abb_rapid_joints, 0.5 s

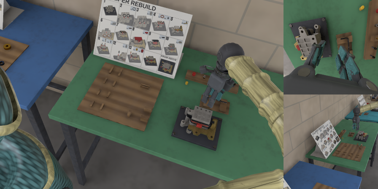R joints 127 51 49 100 111 77 -34, 749 -347 115, -1 0 -100, 95 -30 -1, 43. Torso joints 561. Base. Camera -6 -359 971, 57 24 -78, 46 -88 7
MoveAbsJ [127.2,51.2,48.5,100.2,111.0,76.6,-34.5], vmax, fine, tool0;
g_MoveTo 43.0;
Set_torso [560.6];
Set_base [0.0,0.0,0.0];

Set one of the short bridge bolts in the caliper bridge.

MoveAbsJ [120.0,39.2,45.4,77.7,118.3,73.5,4.2], vmax, fine, tool0;
g_MoveTo 19.5;
Set_base [-0.1,0.0,0.0];
